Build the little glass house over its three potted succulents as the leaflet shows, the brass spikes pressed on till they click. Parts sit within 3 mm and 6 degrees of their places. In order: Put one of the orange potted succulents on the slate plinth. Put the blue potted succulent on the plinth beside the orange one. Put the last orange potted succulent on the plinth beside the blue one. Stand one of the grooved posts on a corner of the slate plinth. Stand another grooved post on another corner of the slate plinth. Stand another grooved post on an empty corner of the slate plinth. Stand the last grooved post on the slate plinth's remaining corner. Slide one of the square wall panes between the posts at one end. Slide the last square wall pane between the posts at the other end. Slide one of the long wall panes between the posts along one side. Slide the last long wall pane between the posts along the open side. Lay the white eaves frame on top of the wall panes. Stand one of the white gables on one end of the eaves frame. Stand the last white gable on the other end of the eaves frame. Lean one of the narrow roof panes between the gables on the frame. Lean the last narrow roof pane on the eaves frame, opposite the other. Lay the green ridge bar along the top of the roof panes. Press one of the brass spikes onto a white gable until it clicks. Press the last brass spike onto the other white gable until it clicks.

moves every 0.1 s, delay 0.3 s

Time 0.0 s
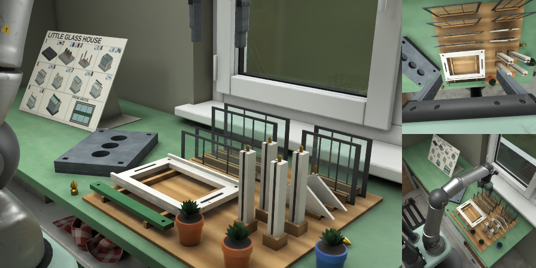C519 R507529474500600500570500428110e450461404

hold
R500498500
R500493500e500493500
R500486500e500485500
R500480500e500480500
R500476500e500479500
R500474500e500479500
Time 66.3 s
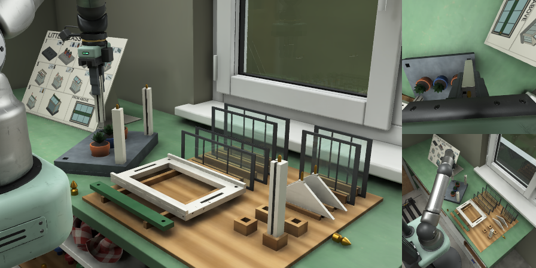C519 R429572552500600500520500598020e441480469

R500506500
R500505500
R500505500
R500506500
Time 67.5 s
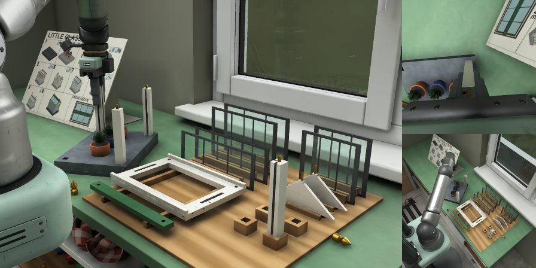C519 R429579552499600500520500598020e442484471

hold
hold
hold
R500499500
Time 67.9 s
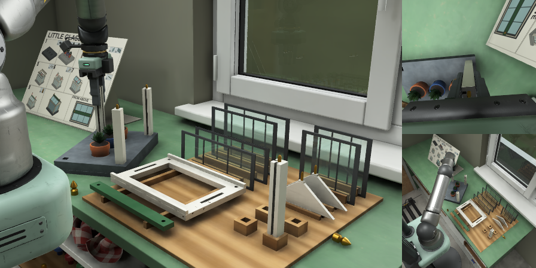C519 R428580552500600500520500598036e441484471

hold
hold
R500488500
R500476500
R500467499
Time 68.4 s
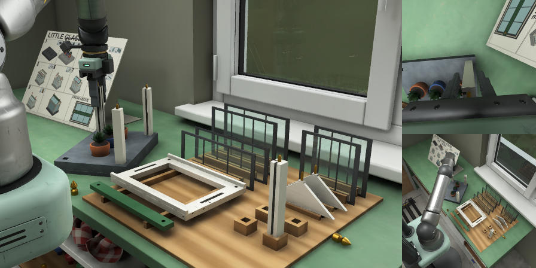C519 R428580552500600500520500598037e441485471

R500464498
R505464492500501500500
R512467483500502500500
R521479473499503500500
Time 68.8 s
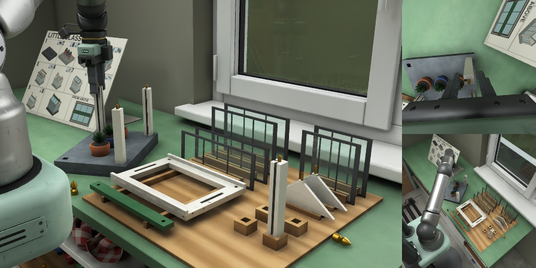C519 R429569552500600500520500598037e441480469

R527492464499505500504
R532499458500506500500
R535501453500506500500
R536502451499506500500
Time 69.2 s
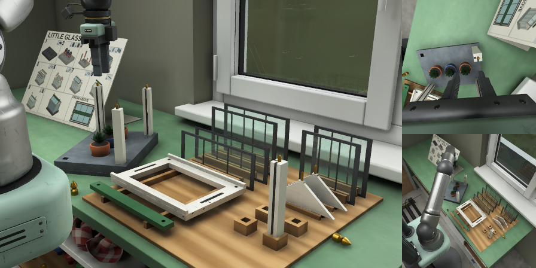C519 R435557543500600500524500597037e445467462

R535502451499506500505
R535501451500506500505
R536501451500506500500
R537502451499506500500
